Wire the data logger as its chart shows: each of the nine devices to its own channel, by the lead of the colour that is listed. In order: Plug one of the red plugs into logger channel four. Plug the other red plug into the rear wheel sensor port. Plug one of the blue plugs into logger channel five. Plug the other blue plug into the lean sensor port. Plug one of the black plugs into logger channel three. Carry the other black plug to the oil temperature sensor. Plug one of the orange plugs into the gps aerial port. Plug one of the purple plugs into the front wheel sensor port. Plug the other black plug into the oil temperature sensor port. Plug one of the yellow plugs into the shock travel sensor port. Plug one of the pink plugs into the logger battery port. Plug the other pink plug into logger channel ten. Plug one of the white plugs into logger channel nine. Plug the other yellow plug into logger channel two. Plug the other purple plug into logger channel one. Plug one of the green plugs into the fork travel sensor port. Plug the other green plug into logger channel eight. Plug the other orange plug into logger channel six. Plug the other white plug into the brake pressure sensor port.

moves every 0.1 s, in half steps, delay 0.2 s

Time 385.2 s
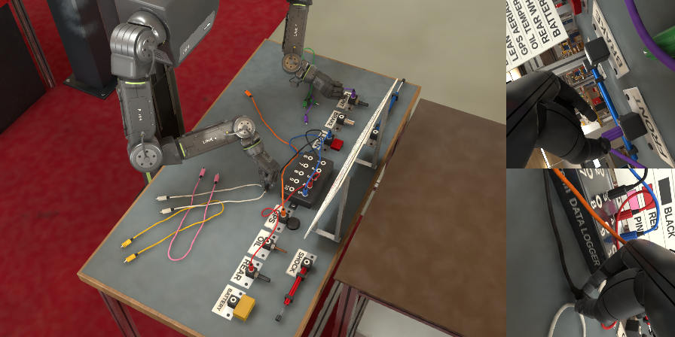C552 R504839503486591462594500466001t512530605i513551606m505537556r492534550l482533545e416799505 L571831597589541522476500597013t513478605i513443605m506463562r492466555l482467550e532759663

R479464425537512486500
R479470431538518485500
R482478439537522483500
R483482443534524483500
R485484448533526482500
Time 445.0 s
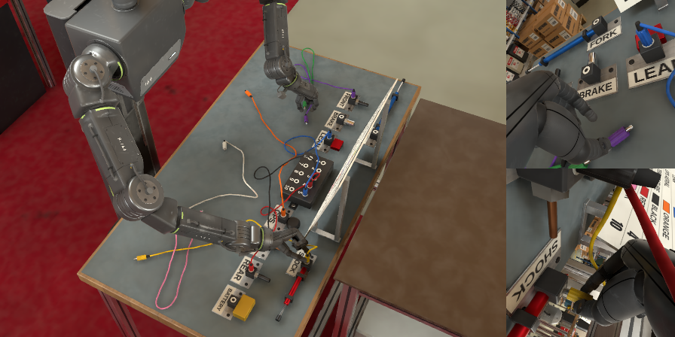C552 R530832439572545448558500581001t513529605i514548606m505537556r491535550l482534545e429763439 L540833579500600500400500500013t513478605i513443605m505463562r491466555l483467550e506742636

R496520499i504480492m500500498l500501498
R496520499t505519493m500501498
R496518499
hold
hold
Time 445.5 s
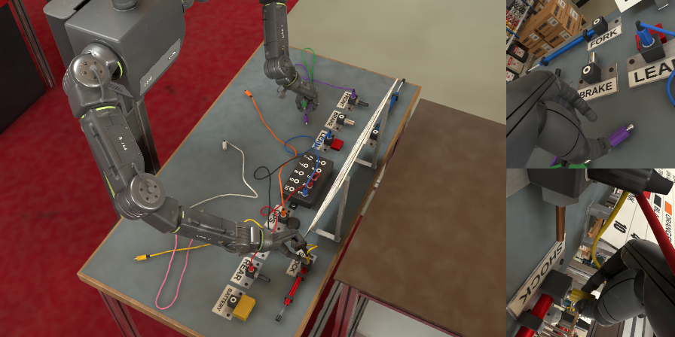C552 R530833439573545448558500581001t510530604i513549606m505538553r492536548l482535543e430764441 L540832580500600500400500500013t513478605i513443605m505463562r491466555l483467550e506742636

Rt509518494i504479491r500501499
hold
hold
R496510496t510518493
R496506493
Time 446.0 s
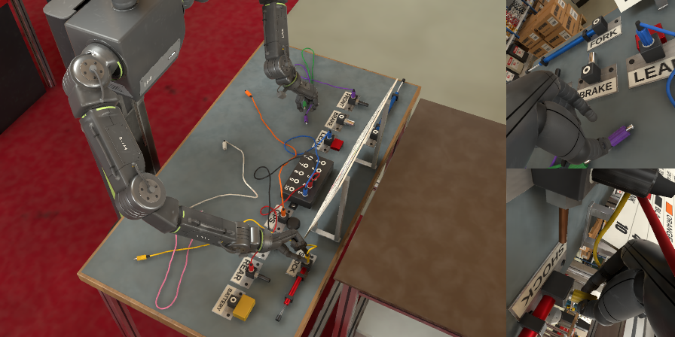C552 R530834439573545448559500581001t510530604i513549606m505538553r492536547l482535543e430764441 L540833580500600500400500500013t513478605i513443605m505463562r491466555l483467550e506742636

R494506492
hold
R494510494
R494514494
R494516494
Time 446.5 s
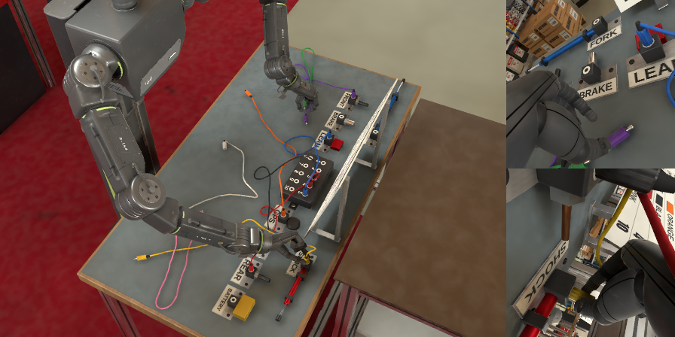C552 R530834438572545448558500581001t513530605i513549606m505538553r492537547l482535543e430764440 L540832580500600500400500500013t513478605i513443605m505463562r491466555l483467550e506742636

R494518494
hold
hold
hold
R497506497t505513496i503483494
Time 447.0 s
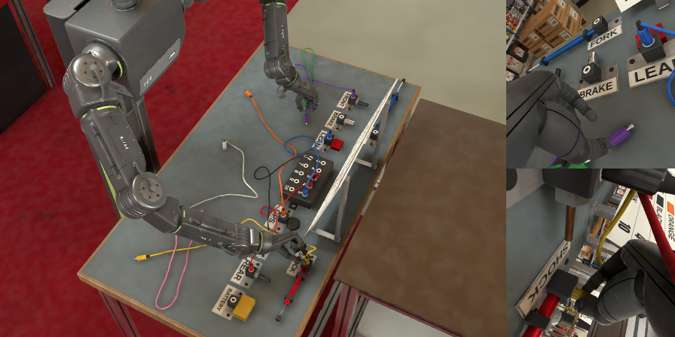C552 R530834438573545448558499581001t513531604i513550606m505538553r492537547l482535543e430764441 L540833580500600500400500500013t513478605i513443605m505463562r491466555l483467550e506742636

R500500500t502504499i501494498
R500498500t500499500i500501500
R499500501t500499500
R492498506t500499500i500502500
R486494511t500498500i500502500
